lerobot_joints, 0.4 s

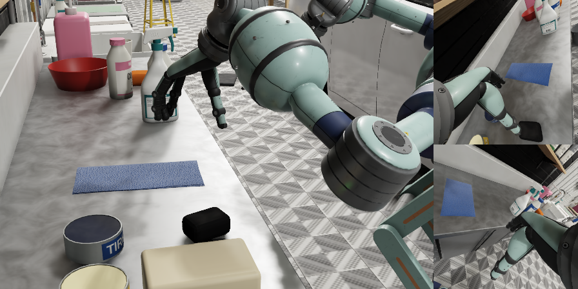R joints 107 10 -82 111 -108 101 -82, 449 68 1084, 0 0 -100, 100 0 0, 96, tips 15 -12 123, 21 106 124, 4 106 125, -13 107 122. L joints 40 88 -8 117 85 -86 27, 443 441 1111, -1 0 -100, -100 1 1, 96, tips 15 12 123, 21 -106 124, 4 -101 125, -13 -105 122. Torso joints 358. Camera -75 1180 1419, 50 -78 -37, -85 -53 -1
{"right_j1.pos": 106.8, "right_j2.pos": 10.0, "right_j3.pos": -82.0, "right_j4.pos": 111.0, "right_j5.pos": -108.1, "right_j6.pos": 101.0, "right_j7.pos": -82.3, "right_grip.pos": 100, "right_thumb_x.pos": 14.9, "right_thumb_y.pos": -12.0, "right_thumb_z.pos": 123.1, "right_index_x.pos": 21.1, "right_index_y.pos": 105.6, "right_index_z.pos": 124.2, "right_middle_x.pos": 3.9, "right_middle_y.pos": 106.3, "right_middle_z.pos": 125.3, "right_ring_x.pos": -12.6, "right_ring_y.pos": 106.7, "right_ring_z.pos": 121.6, "left_j1.pos": 39.6, "left_j2.pos": 87.8, "left_j3.pos": -8.0, "left_j4.pos": 117.0, "left_j5.pos": 85.5, "left_j6.pos": -86.0, "left_j7.pos": 26.9, "left_grip.pos": 100, "left_thumb_x.pos": 15.0, "left_thumb_y.pos": 12.0, "left_thumb_z.pos": 123.1, "left_index_x.pos": 20.7, "left_index_y.pos": -105.7, "left_index_z.pos": 124.2, "left_middle_x.pos": 4.0, "left_middle_y.pos": -101.3, "left_middle_z.pos": 125.3, "left_ring_x.pos": -12.5, "left_ring_y.pos": -104.7, "left_ring_z.pos": 121.9, "t1.pos": 358.5}

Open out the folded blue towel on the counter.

{"right_j1.pos": 106.8, "right_j2.pos": 10.0, "right_j3.pos": -82.0, "right_j4.pos": 111.0, "right_j5.pos": -108.1, "right_j6.pos": 101.0, "right_j7.pos": -82.3, "right_grip.pos": 100, "right_thumb_x.pos": 14.9, "right_thumb_y.pos": -12.0, "right_thumb_z.pos": 123.1, "right_index_x.pos": 21.1, "right_index_y.pos": 105.6, "right_index_z.pos": 124.3, "right_middle_x.pos": 3.9, "right_middle_y.pos": 106.3, "right_middle_z.pos": 125.3, "right_ring_x.pos": -12.6, "right_ring_y.pos": 106.7, "right_ring_z.pos": 121.6, "left_j1.pos": 39.6, "left_j2.pos": 87.8, "left_j3.pos": -7.9, "left_j4.pos": 116.9, "left_j5.pos": 85.4, "left_j6.pos": -86.0, "left_j7.pos": 26.9, "left_grip.pos": 74, "left_thumb_x.pos": 15.0, "left_thumb_y.pos": 12.0, "left_thumb_z.pos": 123.1, "left_index_x.pos": 15.7, "left_index_y.pos": -105.7, "left_index_z.pos": 124.2, "left_middle_x.pos": 5.8, "left_middle_y.pos": -43.1, "left_middle_z.pos": 79.0, "left_ring_x.pos": -9.4, "left_ring_y.pos": -39.4, "left_ring_z.pos": 69.5, "t1.pos": 358.4}
